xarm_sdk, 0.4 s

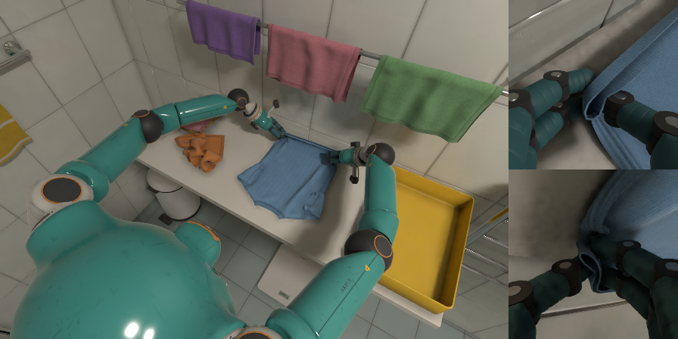R 715 -93 888, 35 56 -75, -69 69 20, 0, tips 0 -5 143, 12 6 145, -12 6 145. L 700 120 887, 42 -50 -76, -61 -78 18, 0, tips 0 4 143, 12 -7 145, -12 -7 145. Base. Camera 35 -254 1667, 48 37 -79, 58 -81 -2
right.set_servo_cartesian([714.6, -92.6, 888.4, 164.9, 39.0, -144.7])
right.set_gripper_position(0)
right.move_thumb(0.0, -5.4, 143.3)
right.move_index(11.5, 5.9, 145.0)
right.move_middle(-11.5, 6.4, 145.1)
left.set_servo_cartesian([700.3, 120.4, 886.8, 166.8, -38.7, -29.7])
left.set_gripper_position(0)
left.move_thumb(0.0, 4.5, 142.6)
left.move_index(11.5, -7.3, 145.1)
left.move_middle(-11.5, -7.3, 144.9)
base.move(0.0, 0.0, 0.0)

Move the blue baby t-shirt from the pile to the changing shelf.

right.set_servo_cartesian([715.2, -93.5, 887.9, 167.9, 37.7, -142.8])
right.set_gripper_position(6)
right.move_thumb(0.0, -11.0, 144.3)
right.move_index(11.5, 10.4, 145.5)
right.move_middle(-11.5, 10.5, 145.6)
left.set_servo_cartesian([700.5, 121.3, 888.8, 169.9, -37.0, -31.6])
left.set_gripper_position(14)
left.move_thumb(0.0, 11.5, 144.6)
left.move_index(11.5, -11.3, 146.1)
left.move_middle(-11.5, -11.3, 145.9)
base.move(0.0, 0.1, 0.0)
